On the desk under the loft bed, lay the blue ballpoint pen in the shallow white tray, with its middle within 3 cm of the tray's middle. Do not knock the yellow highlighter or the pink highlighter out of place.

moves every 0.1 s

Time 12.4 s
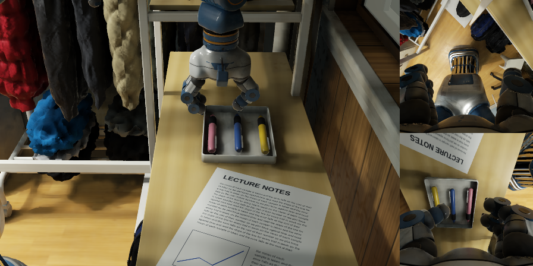C534 R509600437501600503400501505048t500464608i515534610m485534610e451517395 L437563487500600499569499428114t500572616i515429617m485429617e361496479

hold
hold
hold
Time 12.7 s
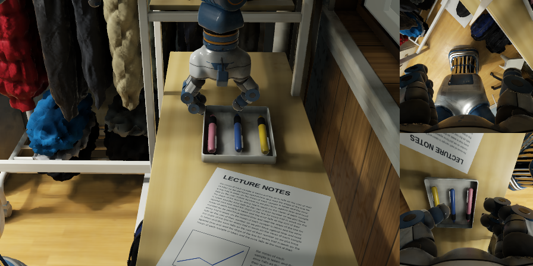C534 R509600437501600503400501505048t500464608i515534610m485534610e451517395 L437563487500600499569499428114t500572616i515429617m485429617e361496479

done
